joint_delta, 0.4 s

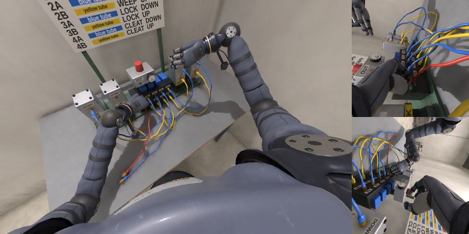R joints 43 39 -17 99 103 -79 -113, 564 -159 289, 68 53 -50, -61 79 0, 12, tips 15 28 124, 15 66 125, 7 44 75, -10 40 66, -21 39 60. L joints 14 14 -28 115 24 -59 -42, 535 33 95, 61 0 -79, -32 92 -24, 0, tips 15 -37 124, 16 -58 125, 6 -45 62, -10 -43 56, -22 -42 51. Torso joints 754. Base. Camera 116 -21 600, 50 -16 -85, -30 -95 0

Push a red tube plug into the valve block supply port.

R498502502504502500501499t501500500i500500500m500500500r500500500l500500500 L491496494512486494506500t503482493i503517494m500500500r500500500l500500500
